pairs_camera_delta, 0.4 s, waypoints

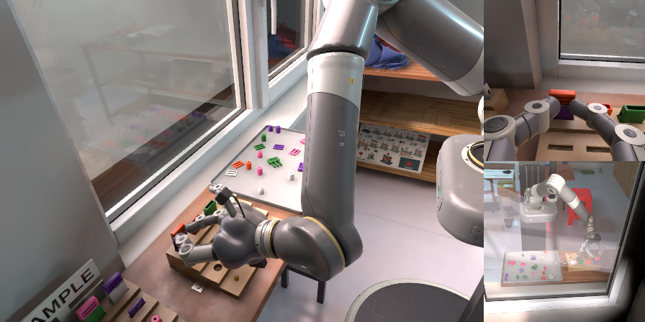R -102 142 626, -80 9 60, 48 -51 71, 10, tips 0 -17 176, 30 110 167, 0 16 178, -30 114 166. Camera 552, -8 -82 -56

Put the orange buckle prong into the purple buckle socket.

grip=+7 thumb thumb_x=+0 thumb_y=-4 thumb_z=+0 index index_x=+0 index_y=+14 index_z=-10 middle middle_x=+0 middle_y=+2 middle_z=+0 ring ring_x=+0 ring_y=+11 ring_z=-9
